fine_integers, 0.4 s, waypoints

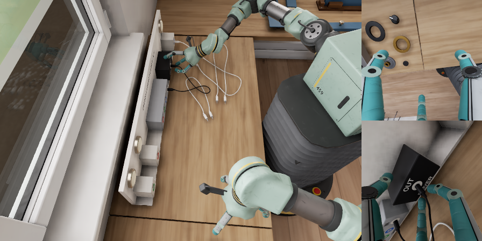R 522 -524 768, 72 -29 -63, -59 23 -78, 62, tips 0 -73 147, 19 11 146, -19 11 146. L 561 242 991, 0 0 -100, 0 -100 0, 142, tips 0 82 147, 71 -41 147, -71 -41 147. Base. Camera 716 337 1690, -11 -50 -86, -96 29 -4
52158,-52389,76790,-13878,20396,-9732,6151,0,-7286,14665,1860,1105,14618,-1865,1124,14618,56096,24175,99130,-31407,-9,21,14210,0,8201,14657,7109,-4105,14653,-7109,-4106,14653,0,0,0

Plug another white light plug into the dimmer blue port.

51843,-52219,77706,-13878,20400,-9723,6006,0,-7274,14705,1811,1059,14653,-1809,1075,14652,56104,24163,99112,-31415,-7,31,14210,0,8202,14656,7109,-4105,14653,-7109,-4106,14653,6,-2,1
